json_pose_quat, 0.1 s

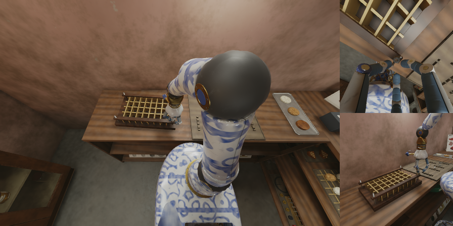R 360 129 117, 1 0 -100, 9 -100 0, 29, tips 0 -20 146, 18 10 146, -23 14 146. Base. Head 0 57. Camera 10 151 728, 54 0 -84, 0 -100 0
{"arm": {"position": [0.360, 0.129, 0.117], "rotation": [0.001, -0.999, -0.043, -0.005], "gripper": 0.029, "thumb": [0.000, -0.020, 0.146], "index": [0.018, 0.010, 0.146], "middle": [-0.023, 0.014, 0.146]}, "base": [0.000, 0.000, 0.000], "head": [0.002, 0.999]}

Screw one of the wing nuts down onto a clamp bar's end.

{"arm": {"position": [0.363, 0.126, 0.117], "rotation": [0.002, -0.962, -0.275, 0.000], "gripper": 0.028, "thumb": [0.000, -0.021, 0.146], "middle": [-0.020, 0.012, 0.147]}, "head": [0.003, 0.999]}
